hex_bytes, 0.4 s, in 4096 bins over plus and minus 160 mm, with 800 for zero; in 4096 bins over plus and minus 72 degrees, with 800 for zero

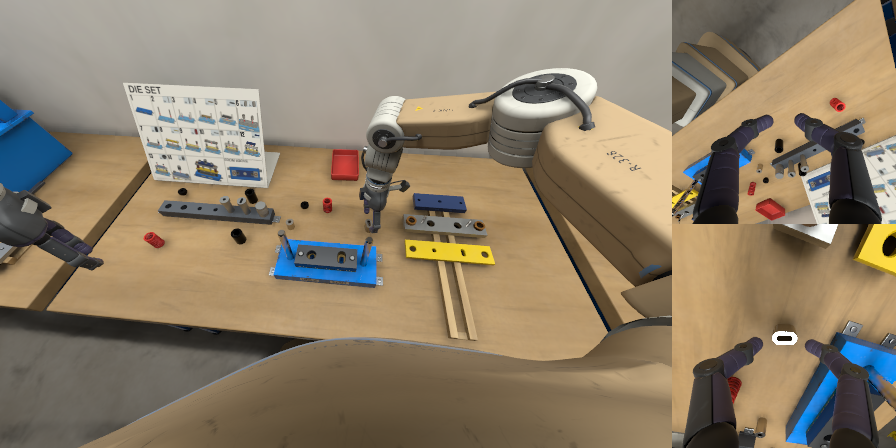R 100 545 378, 0 100 0, 16 0 -99, 49, tips 0 -33 146, 0 33 146. L -438 361 173, 0 100 0, -81 0 59, 24, tips 0 20 146, 0 -20 147. Base. Head -9 56. Camera 596, 0 83 55, 100 0 0

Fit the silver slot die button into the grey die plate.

7FE8008E87FF8018089C9800800800800800800800800800800800800CE2800800800800800800800800800800800
